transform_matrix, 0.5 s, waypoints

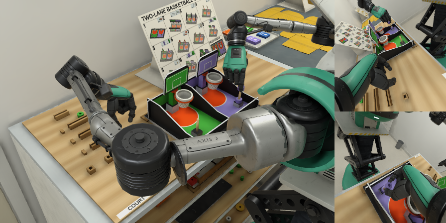R 368 -114 103, -16 -9 -98, -52 86 1, 9, tips 15 30 124, 15 63 125, 6 45 64, -10 42 57, -22 41 52. L 470 314 130, -14 0 -99, -3 100 0, 14, tips 15 -27 124, 15 -68 125, 7 -44 74, -10 -41 66, -21 -39 59. Base. Camera -109 700 707, 57 -54 -62, -69 -72 0
right matrix: -0.840 -0.518 -0.159 0.368 -0.510 0.855 -0.090 -0.114 0.182 0.005 -0.983 0.103; gripper: 0.009; thumb: 0.015 0.030 0.124; index: 0.015 0.063 0.125; middle: 0.006 0.045 0.064; ring: -0.010 0.042 0.057; little: -0.022 0.041 0.052
left matrix: -0.990 -0.035 -0.135 0.470 -0.035 0.999 -0.004 0.314 0.135 0.001 -0.991 0.130; gripper: 0.014; thumb: 0.015 -0.027 0.124; index: 0.015 -0.068 0.125; middle: 0.007 -0.044 0.074; ring: -0.010 -0.041 0.066; little: -0.021 -0.039 0.059
base: 0.000 0.000 0.000

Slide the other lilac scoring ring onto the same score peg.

right matrix: -0.840 -0.518 -0.159 0.368 -0.510 0.855 -0.090 -0.113 0.182 0.005 -0.983 0.098; gripper: 0.000; thumb: 0.016 0.036 0.122; index: 0.016 0.057 0.123; ring: -0.010 0.041 0.058; little: -0.021 0.042 0.052
left matrix: -0.990 -0.035 -0.135 0.470 -0.035 0.999 -0.003 0.314 0.135 0.001 -0.991 0.130; gripper: 0.013; index: 0.015 -0.067 0.125; middle: 0.006 -0.043 0.073
